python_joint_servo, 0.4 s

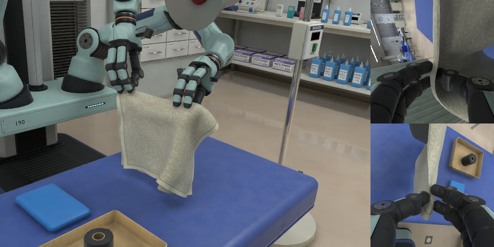R joints -38 30 -3 99 -71 75 115, 603 -60 273, 40 -30 -87, 15 -91 39, 1, tips 0 -15 175, 15 6 179, -15 11 176. L joints 17 56 40 72 9 44 -102, 795 -33 267, 30 -88 -36, -8 35 -93, 1, tips 0 15 177, 15 -7 178, -15 -9 179. Torso joints 153. Camera 1395 -732 569, -60 71 -36, 74 66 7
right.servo_j([-0.662, 0.527, -0.046, 1.729, -1.241, 1.301, 2.014])
right.gripper.move(0.001)
right.move_thumb(0.000, -0.015, 0.175)
right.move_index(0.015, 0.006, 0.179)
right.move_middle(-0.015, 0.011, 0.176)
left.servo_j([0.305, 0.979, 0.705, 1.252, 0.155, 0.765, -1.779])
left.gripper.move(0.001)
left.move_thumb(0.000, 0.015, 0.177)
left.move_index(0.015, -0.007, 0.178)
left.move_middle(-0.015, -0.009, 0.179)
torso.move(0.153)

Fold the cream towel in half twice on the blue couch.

right.servo_j([-0.640, 0.490, -0.056, 1.767, -1.241, 1.274, 2.007])
right.gripper.move(0.000)
right.move_thumb(0.000, 0.009, 0.163)
right.move_index(0.015, -0.017, 0.167)
right.move_middle(-0.015, -0.006, 0.169)
left.servo_j([0.263, 0.992, 0.699, 1.239, 0.156, 0.725, -1.758])
left.gripper.move(0.000)
left.move_thumb(0.000, -0.013, 0.161)
left.move_index(0.015, 0.014, 0.167)
left.move_middle(-0.015, 0.015, 0.166)
